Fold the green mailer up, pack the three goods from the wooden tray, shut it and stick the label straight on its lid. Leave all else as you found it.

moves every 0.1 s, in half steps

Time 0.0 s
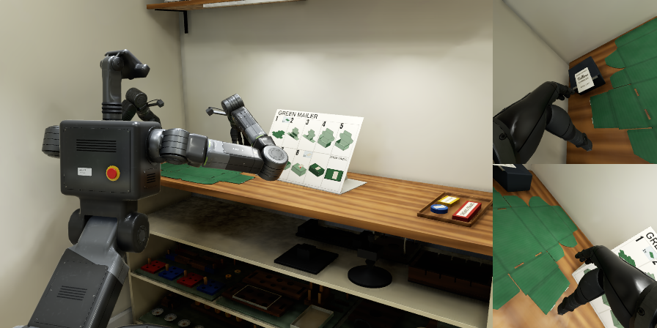C515 R491608720500600500527500596096t515488623i521606624m504606625r487607622l472604602e520602641 L393605776500600500473500404096t515512623i521394624m504394625r487393622l472396602e338611726

R498498498 L498498498
B499495495
B497483484
B494470472
B492464467
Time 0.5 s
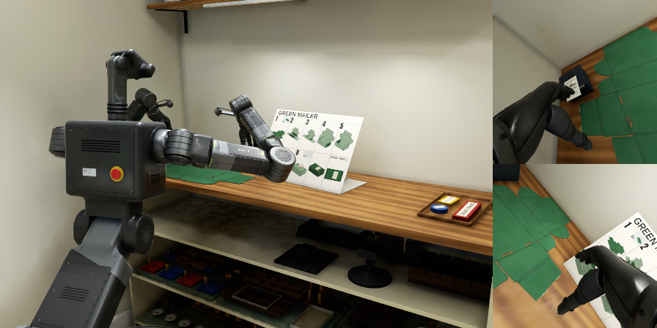C515 R504608709500600499532500595096t515488623i521606624m504606625r487607622l472604602e527602631 L410605771500600499468500405096t515512623i521394624m504394625r487393622l472396602e349611725

B493466469
B495478480
hold
hold
hold
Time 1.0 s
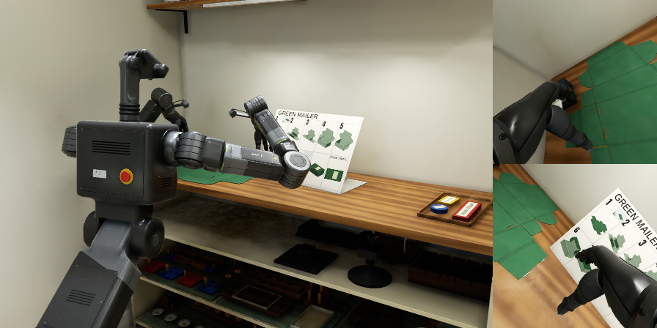C515 R514607700500600500537500593096t515488623i521606624m504606625r487607622l472604602e536602619 L423605766500600499463500407096t515512623i521394624m504394625r487393622l472396602e364611722

hold
hold
hold
hold
hold
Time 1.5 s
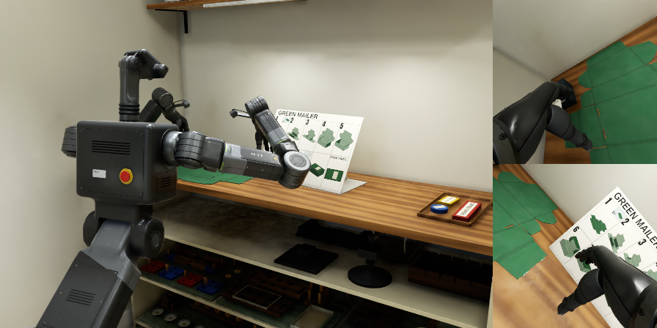C515 R516608699500600500537500593096t515488623i521606624m504606625r487607622l472604602e537602618 L425605766500600500463500407096t515512623i521394624m504394625r487393622l472396602e364611722

R496496500 L496498500
R498490498e502490496 L498490498
R500480496e501472490 L498478496e504484494
R498468496e499456486 L498466496502500500500e505472488
R496456496502500500500e497446486 L496458496e503460484
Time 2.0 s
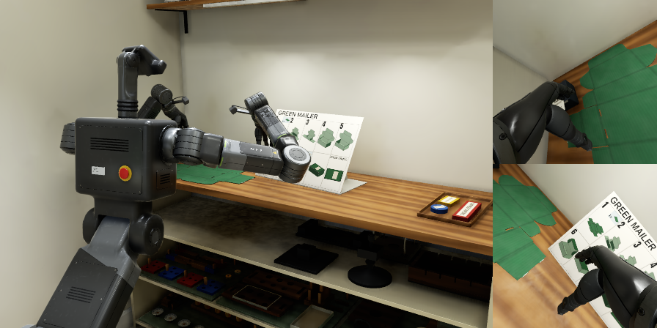C515 R515603699500600500537500593096t515488623i521606624m504606625r487607622l472604602e537597616 L425600765500600500463500407096t515512623i521394624m504394625r487393622l472396602e365608721

R496448498e495440488 L496450496e503450484
R498442498e495436490 L498442498e505444486
R498442498e496438494 L498442500e505444488
R498450500e496446494 L498452500e501450486
R498458500e494450494 L498458500e499454486
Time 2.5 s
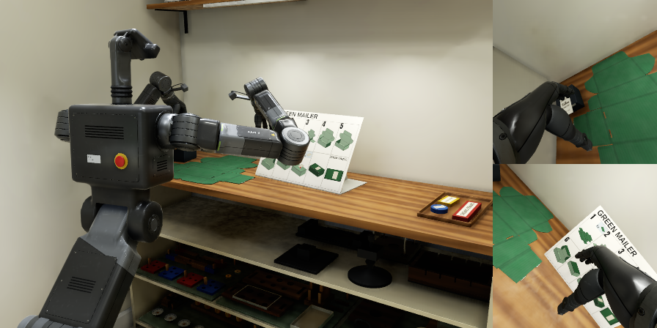C515 R515590699500600500537500593096t515488623i521606624m504606625r487607622l472604602e536582614 L425587765500600500463500407096t515512623i521394624m504394625r487393622l472396602e366594717

R498456500e494450492 L498456498e501454486
R498452498e496448494 L498452498e501452488
R496456498e496450494 L498456498e501454488
R496454500e496450494 L498458500e499454488
R498454500e496450496 L496456500e499452490
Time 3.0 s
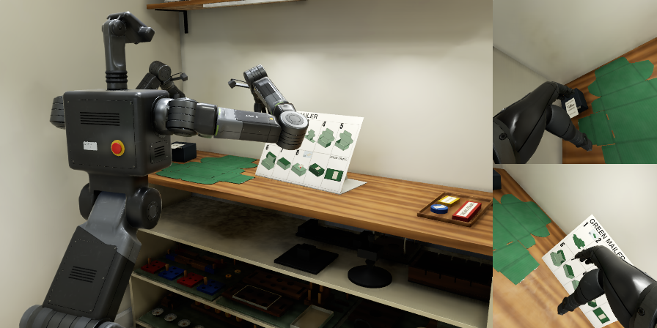C515 R515580699500600500537500593096t515488623i521606624m504606625r487607622l472604602e535569612 L425577765500600500463500407096t515512623i521394624m504394625r487393622l472396602e366582714

R498456500e496452496 L496456500e501454490
R498456498e496452496 L498456500e501456490
R498456498e496450496 L498456500e502454492
R498458498e498452496 L498460498e502456492
R498456500e498452498 L498458498e504456492
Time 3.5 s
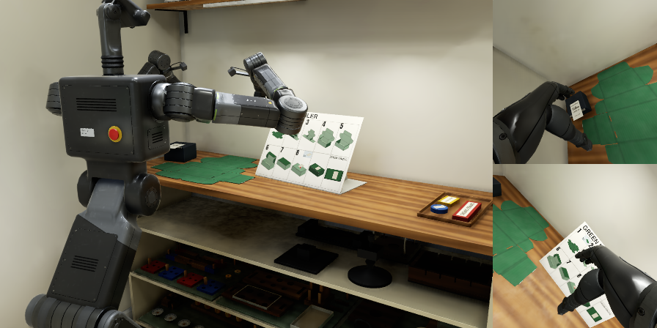C515 R516569699500600500537500593096t515488623i521606624m504606625r487607622l472604602e534557611 L425565765500600500463500407096t515512623i521394624m504394625r487393622l472396602e367570712

R498454500e498450498 L498456500e504456494
R496458500e498452500 L496458500e504458494
R496458498e498454498 L496460498e504460494
R496458498498500500500e498454500 L498458498e504458494
R498458498e500452498 L498460500e504458494
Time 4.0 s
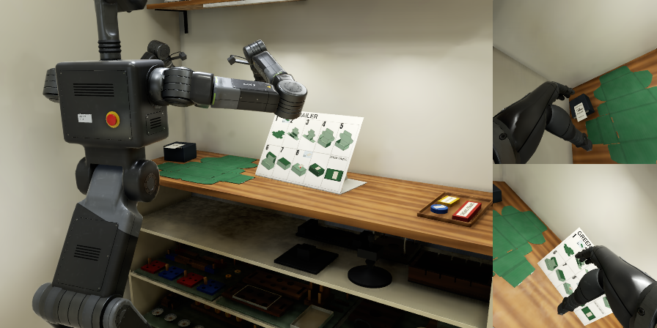C515 R515558699500600500537501593096t515488623i521606624m504606625r487607622l472604602e533545610 L425555766500600500463500407096t515512623i521394624m504394625r487393622l472396602e367560711

R498466500e500454494 L496468500e504464494
R498478500e502470492 L496478498498500500500
Re500486500
L498496498
hold
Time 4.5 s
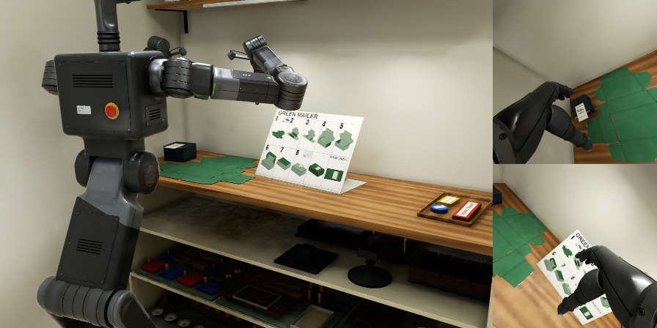C515 R516555700499600499537501593096t515488623i521606624m504606625r487607622l472604602e533538610 L425552766500600499463499407096t515512623i521394624m504394625r487393622l472396602e368555710

hold
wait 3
Li501500500r500508501l500501501
Li502500500m501500500r500538496l502520507
Li502500500m502500500r502563471l505552498
Lr502554450l507562471
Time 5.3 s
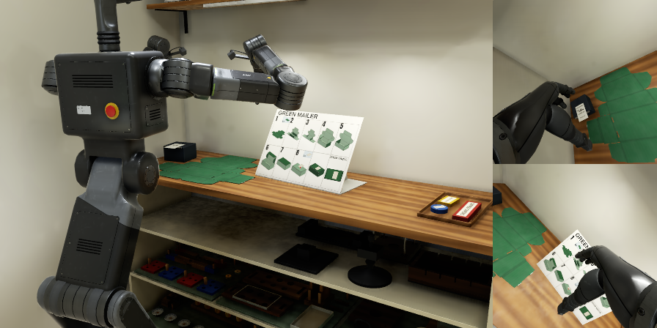C515 R516555700500600500537501593096t515488623i521606624m504606625r487607622l472604602e533538610 L425552766500600499463499407096t515512623i523395624m505394625r487434616l474420609e368555710

Lr502526452l505541452
Lr501505473l502513464
Ll500501485
Ll501500498
Lr500500498l501500498
Ri501500500r500492501l500499501
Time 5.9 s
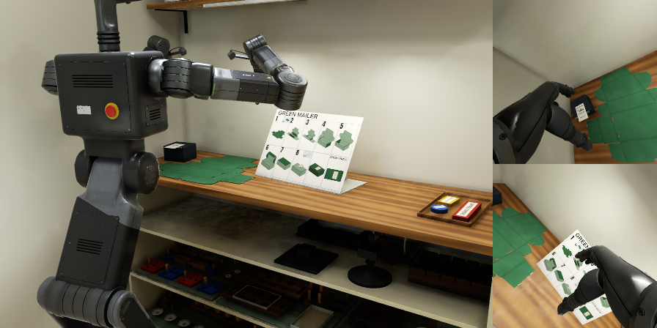C515 R516555700500600499537501593096t515488623i521606624m504606625r487607622l472604602e533538610 L425552766500600499463499407096t515512623i523394624m506394625r490461567l479462563e368555710

Ri502500500m501500500r500462496l502480507 Lr500499499l500500498
Ri502500500m502500500r502437471l505448498 Ll500500498
Rr502447450l507438471
Rr502474451l505459452
Rr501495473l502486462
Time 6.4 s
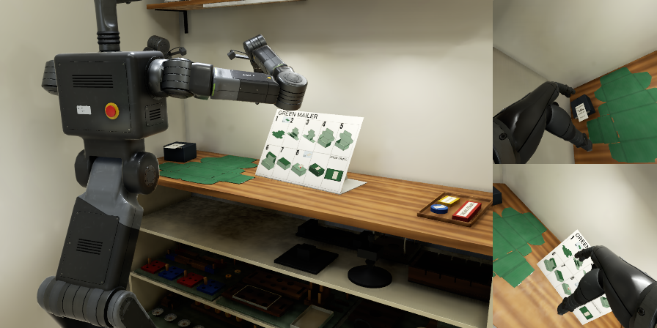C515 R516555700500600500537501593096t515488623i523606624m506606625r489541583l478543589e533538610 L425552766500600499463499407096t515512623i523394624m506394625r490460566l479461560e368555710

Rl500500482
hold
Rr500500499
R490500501500500504500
R480506505501500510500r500501499
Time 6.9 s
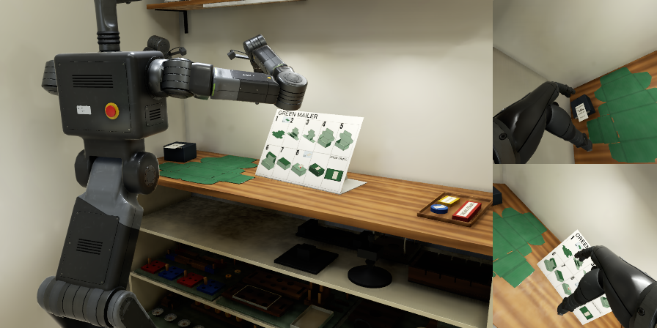C515 R515555700499600500537501593096t515488623i523606624m506606625r490540567l478538560e533538610 L425552766500600499463499407096t515512623i523394624m506394625r490460566l479461560e368555710

R466512510501502518500e498504506
R453518513501502526500e497504510
R439522517502502534500e496512508
R425528518500504544500e493518514
R413528521497508552500e493518516
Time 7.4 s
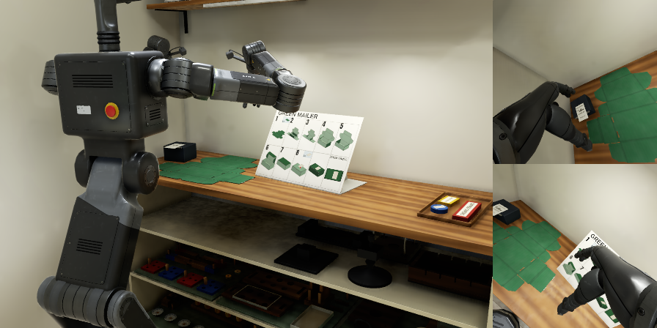C515 R504560703478598500537508593096t515488623i523606624m506606625r490540566l478538560e532541612 L425552766500600499463499407096t515512623i523394624m506394625r490460566l479461560e368554710

R401526519493512560500e491520519
R391522520490514571500e489524521
R387518520486518577500e487530521
R383510518479524585500e485534521
R383502518471528592500e483532523
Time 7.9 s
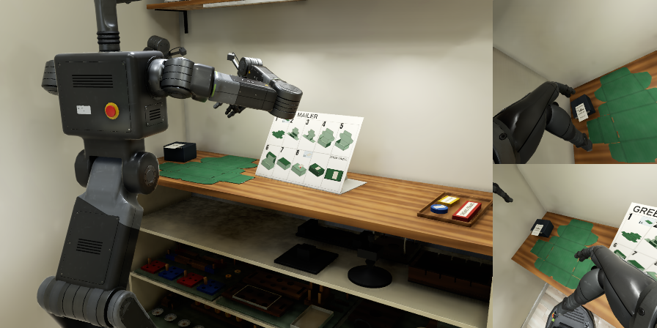C515 R474565709423563499534542584096t515488623i523606624m506606625r490540566l478539560e530547617 L425552766500600499463499407096t515512623i523394624m506394625r490460566l479461560e368555710

R387494522461532598500e481534523
R395488528452536603500e479538523
R408486533440540607500e475542523
R422486540430542610500e473544521
R440496547418542611500e471546520
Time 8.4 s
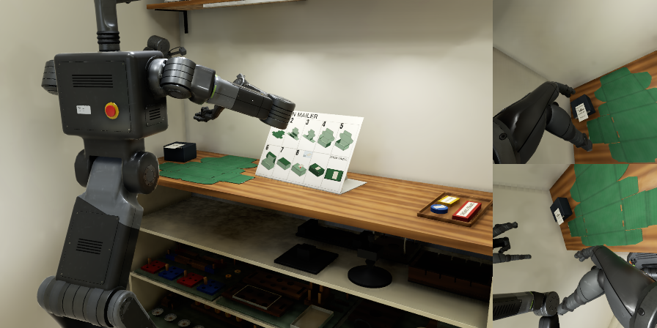C515 R448560717404482520493589546096t515488623i523606624m506606625r490540566l478539560e524557623 L425552766500600499463499407096t515512623i523394624m506394625r490460566l479461560e368554710

R457512554408544613500e467550520
R471530560400544616500e465552516
R485542563396544614500e465548516
R500538568398544614500e465538518
R518518571406548609500
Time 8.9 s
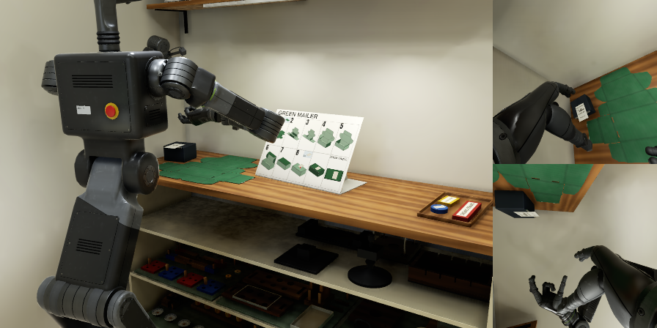C515 R445566736464457583417556493096t515488623i523606624m506606625r490540566l478539560e516568627 L425552766500600499463499407096t515512623i523394624m506394625r490460566l479461560e368555710

R540500566421552598500 L498498498
R559492557435554588500
R570496542444554577500
R572504530448554573500e495502510
R569512516450556573500e495500510
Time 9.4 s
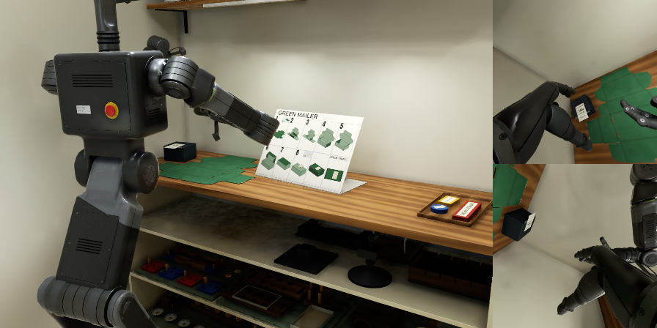C515 R461569750523509597404485524096t515488623i523606624m506606625r490540566l478539560e512570630 L425552766500600499463499407096t515512623i523394624m506394625r490460566l479461560e368555710

R560522503452554573500e495500510
R552526491456554571500e494500508
R543532482458552568500e494500508
R535534474459552564500e493500510
R528536466461552560500e493500510
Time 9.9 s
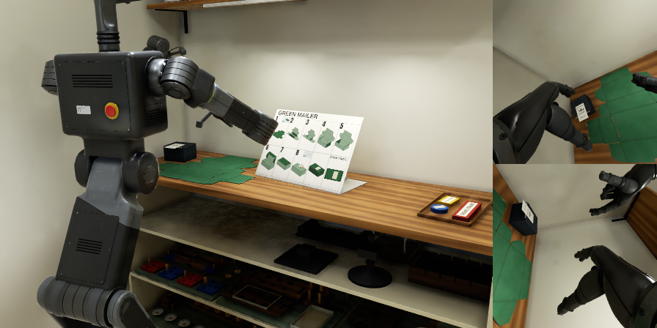C515 R473579748539560570442457569096t515488623i523606624m506606625r490540566l478539560e511570632 L425552766500600499463499407096t515512623i523394624m506394625r490460566l479461560e368555710

R520536459463550556500e494500508
R513532453465548550500e494498508
R509530449464546546500e494498508
R505526448468544540500e495498510
R501522448470542534500e494500508
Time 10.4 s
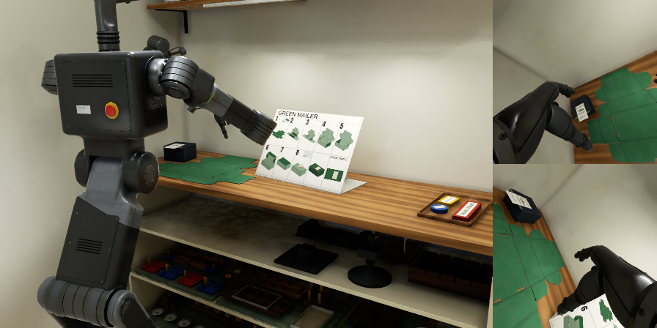C515 R477590734523593528500471596096t515488623i523606624m506606625r490540566l478539560e510570634 L425552766500600499463499407096t515512623i523394624m506394625r490460566l479461560e368555710

R499518450472538530500e494500508
R497514452473534525500e494498508
R498512454477530519500e496498508
R496508458481528515500e496498508
R496506464483524513500e496498506
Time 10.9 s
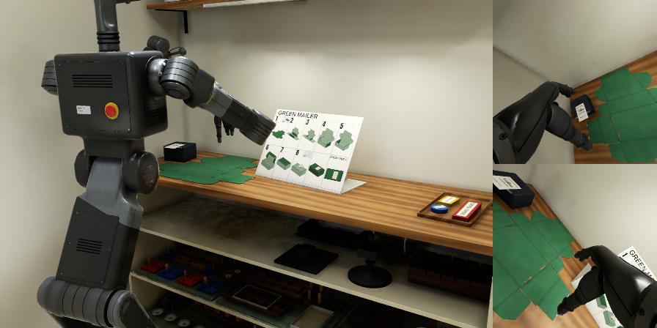C515 R477594721507600503533495594096t515488623i523606624m506606625r490540566l478539560e509570635 L425552766500600499463499407096t515512623i523394624m506394625r490460566l479461560e368555710

R496502470485520511500e496498506
R497502476488514507500e496498506
R497500480490510505500
R497498486494508502500
hold
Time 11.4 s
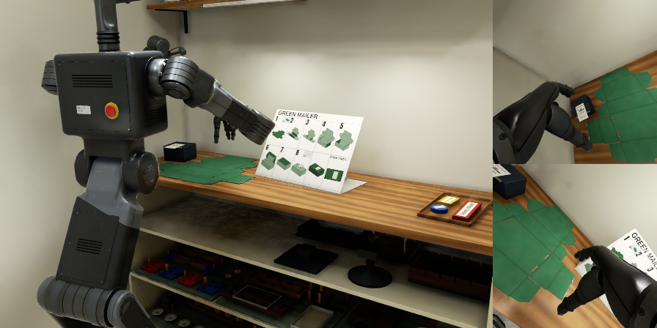C515 R476595716500600493544507589096t515488623i523606624m506606625r490540566l478539560e509570636 L425552766500600499463499407096t515512623i523394624m506394625r490460566l479461560e368555710

hold
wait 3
R500496498
R500496496
hold
hold
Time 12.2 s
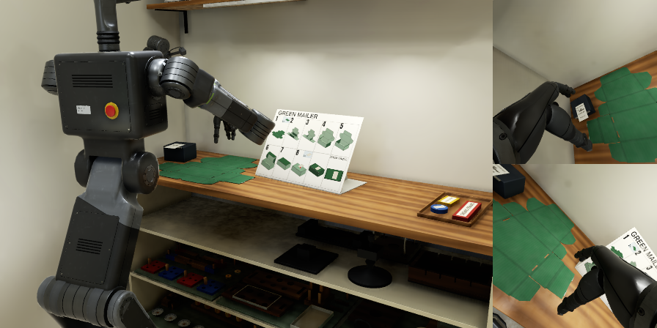C515 R476595715500600492545507589096t515488623i523606624m506606625r490540566l478539560e509570636 L425552766500600499463499407096t515512623i523394624m506394625r490460566l479461560e368555710

R498500500i500498501 L498504498500502500500i501502501
R497514514t500506501i500491501m500494500 L498540502500508500500t500494501i501509501m500506500e476518497
R496530528t500511501i500486501m500488500 L498580504500516502500t500489501i500514501m500512500e464538492
R496540536t500511501i501488500m500488500 L496606506498520504500t500489501i500512500m500512500e463550484
R496542538500500500500t500512500i501490500m500488500 L496608504498520502500t500488500i500510500m500512500
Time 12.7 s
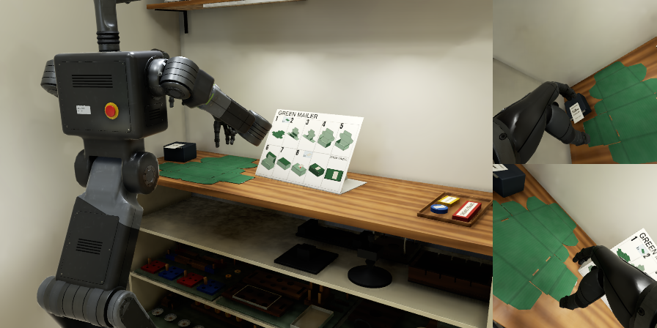C515 R475601721500600492545507589079t515499624i524591625m506594625r490540566l478539560e506571638 L424568767498600499453498412079t515501624i524409625m506406625r490460566l479461560e362561708

R498540538t500513500i500489500m500488500 L496604504498520502500t500487500i500511500m500512500
R500538538t500512500i500495500m500488500 L496604504498520502500t500487500i500505500m500512500
R500540534t500506500i500496500m500495500 L496606504498522502500t500494500i500504500m500505500
R498542530t500504500i500497500m500496500 L496606504500522502500t500496500i500503500m500504500
R499546524t500506500i500496500m500497500r500500499l501501499 L496608504500520502500t500495500i500504500m500503500r500500499l500499499
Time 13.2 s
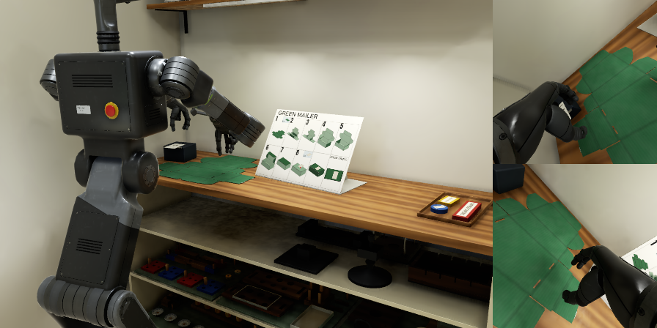C515 R475612730500600492545507589055t515512624i524582626m506582625r490540566l478539560e501573641 L424595769495600498438495422055t515488624i524418626m506418625r490460566l479461560e357572702

R499546516t500501500i500499500m500498500r500500499 L496610504498520504500t500499500i500501500m500502500r500501500
R500550508t500505500i500497500m500497500 L496610504498516502500t500495500i500503500m500503500r500500499
R500552502t500499500i500500499m501500500r500500501 L498608502500512502500t500501500i500500499m501500500r500500501
R500554498i500500499 L500610498i500500499
R500550496i500501500m500501500 L502600496i500499500m500499500
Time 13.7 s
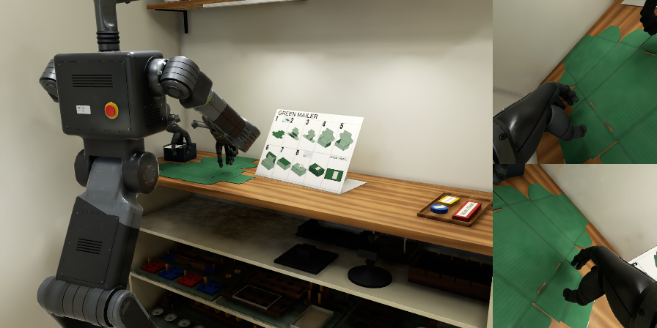C515 R475626732500600492545507589051t515514624i524580625m507580625r490540566l479539559e497577641 L423623769493600497430493429051t515486624i524420625m507420625r490460566l478461559e357578697

R502532498 L502564496
R500512498500500502500 L500524498
L500500498502502498500
hold
L498496498500500500500
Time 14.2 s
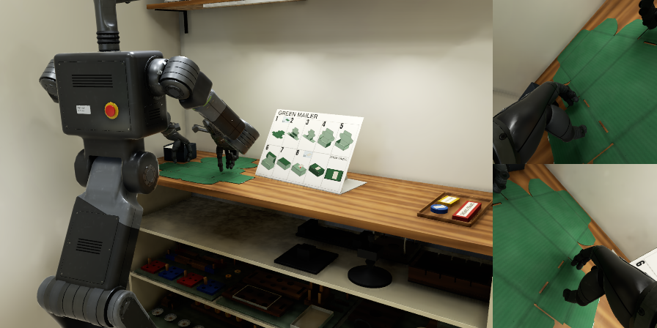C515 R475629732499600492545508589052t515514624i524580625m506580625r490540566l479539559e496578640 L423629769493600498429494429052t515486624i524420625m506420625r490460566l478461559e358580695

R498504498e502496504 L498504498
R496516498 L494516498
R496526498500498500500 L492528496
R494532498 L490532497500498500500
R485526487 L485526485
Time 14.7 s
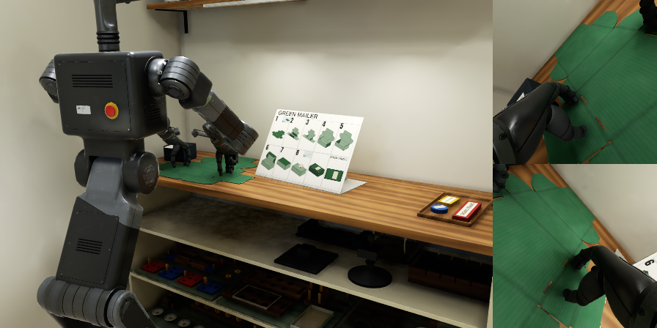C515 R475634732499600492544507590051t515514624i523580625m506580625r490540566l479539559e495579640 L422634769493600498430494429052t515486624i524420625m506420625r490460566l478461559e358582695

R474514463 L474512463
R461512442 L461510444
R456512434 L453508438
R456512436i500493500 L453508438i500505500
R458512436i500492500 L455506438i500506500
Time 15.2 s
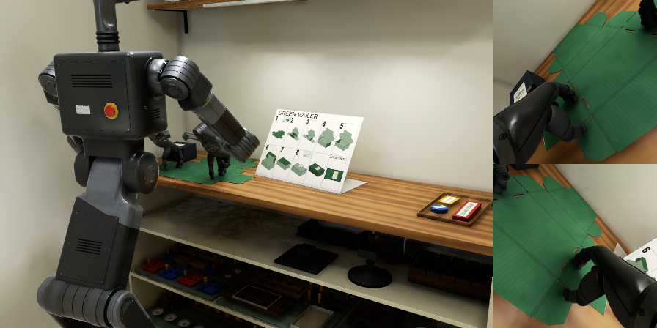C515 R466634720500600494544505590054t515514624i524585625m506580625r490540566l479539559e496584633 L413635757494600499430495428054t515487624i524416625m506420625r490460566l478461559e345589687

R458512434i500491500e504516472 L457506438
R460510434i500490500e504514472 L457506438i500506500
R458510432i500490500e500516472 L455506438i500506500
R458512432i500490500e496518472 L455508438
R465512444 L463508450e450504473
